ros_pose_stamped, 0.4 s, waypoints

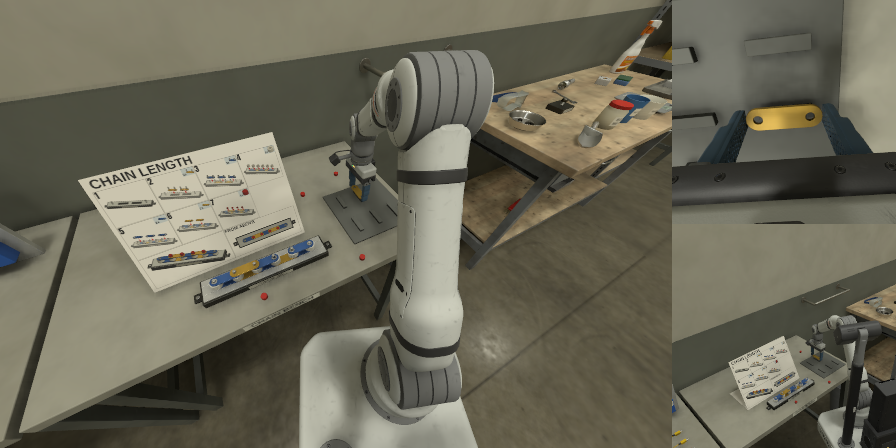R 591 17 903, 0 0 -100, 93 36 0, 74. Base. Camera 1 143 1434, 64 -5 -77, -8 -100 0
pose: {position: {x: 0.5908, y: 0.0170, z: 0.9031}, orientation: {x: 0.566, y: 0.824, z: -0.002, w: 0.002}}
gripper: {position: 0.0738}
base: {forward: 0.0000, left: 0.0000, turn_left: 0.000}

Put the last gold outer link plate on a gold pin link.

pose: {position: {x: 0.5129, y: 0.0946, z: 0.9325}, orientation: {x: 0.742, y: 0.670, z: -0.003, w: 0.003}}
gripper: {position: 0.0658}
